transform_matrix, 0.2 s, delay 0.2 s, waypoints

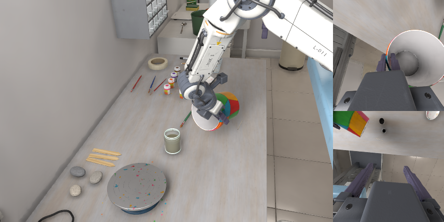R 504 -358 369, 0 0 -100, 0 -100 0, 80. L 607 -106 153, -32 -50 -80, 84 -55 0, 11. Camera 547 680 738, 25 -78 -57, -96 -26 -6
right matrix: 1.000 0.000 -0.001 0.504 0.000 -1.000 0.000 -0.358 -0.001 0.000 -1.000 0.369; gripper: 0.080
left matrix: 0.439 0.837 -0.325 0.607 0.671 -0.546 -0.501 -0.106 -0.597 0.002 -0.802 0.153; gripper: 0.011

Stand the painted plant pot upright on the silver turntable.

right matrix: 1.000 0.000 0.000 0.503 0.000 -1.000 0.000 -0.358 0.000 0.000 -1.000 0.369
left matrix: 0.461 0.835 -0.300 0.609 0.704 -0.550 -0.450 -0.099 -0.540 -0.004 -0.841 0.170; gripper: 0.000
